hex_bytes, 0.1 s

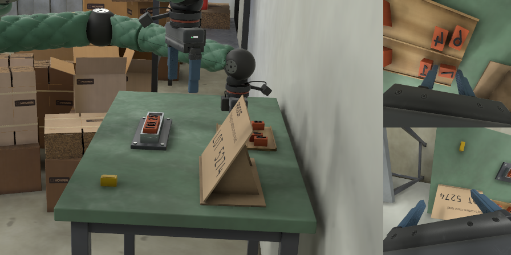R -7 346 1367, 0 100 0, -39 0 92, 110. L 146 593 1719, 0 100 0, 3 0 -100, 44. Camera 625, 1 32 95, 100 -4 0

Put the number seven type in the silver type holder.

8008008008008008000008007FF800800800800C3E
